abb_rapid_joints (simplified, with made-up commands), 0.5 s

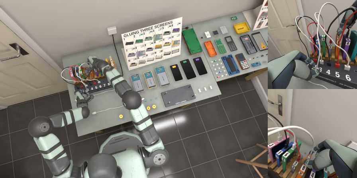R joints 120 -8 15 60 -5 -17 24, 691 24 178, 1 46 -89, 100 0 1, 11, tips 12 22 104, 13 56 105, 5 36 64, -8 34 55. L joints 123 11 43 117 55 37 69, 544 92 113, 43 -44 -79, -71 -70 0, 5, tips 12 -27 104, 13 -51 105, 6 -38 53, -8 -36 47. Torso joints 696. Base. Camera 184 -106 1253, 25 -10 -96, -28 -96 2
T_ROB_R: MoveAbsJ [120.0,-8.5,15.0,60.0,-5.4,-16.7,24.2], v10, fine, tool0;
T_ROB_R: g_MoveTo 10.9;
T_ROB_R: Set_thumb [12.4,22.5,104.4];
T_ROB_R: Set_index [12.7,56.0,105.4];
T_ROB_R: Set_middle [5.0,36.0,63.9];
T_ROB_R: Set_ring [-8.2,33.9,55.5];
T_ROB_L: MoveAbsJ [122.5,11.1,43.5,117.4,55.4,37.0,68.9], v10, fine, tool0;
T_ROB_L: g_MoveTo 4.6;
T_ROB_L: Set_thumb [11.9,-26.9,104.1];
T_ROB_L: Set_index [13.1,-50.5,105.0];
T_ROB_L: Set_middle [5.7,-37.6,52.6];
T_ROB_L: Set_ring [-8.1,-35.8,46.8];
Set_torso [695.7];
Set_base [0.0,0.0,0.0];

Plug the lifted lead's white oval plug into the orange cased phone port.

T_ROB_R: MoveAbsJ [120.9,-7.7,15.0,60.2,-5.8,-17.6,24.0], v20, fine, tool0;
T_ROB_R: g_MoveTo 11.1;
T_ROB_R: Set_thumb [12.3,22.6,104.4];
T_ROB_R: Set_index [12.6,55.5,105.4];
T_ROB_R: Set_middle [4.6,37.8,67.0];
T_ROB_R: Set_ring [-8.2,34.1,55.8];
T_ROB_L: g_MoveTo 0.0;
T_ROB_L: Set_thumb [12.7,-36.8,101.2];
T_ROB_L: Set_index [14.9,-41.1,101.8];
T_ROB_L: Set_middle [5.6,-37.2,53.0];
T_ROB_L: Set_ring [-8.1,-35.0,47.5];
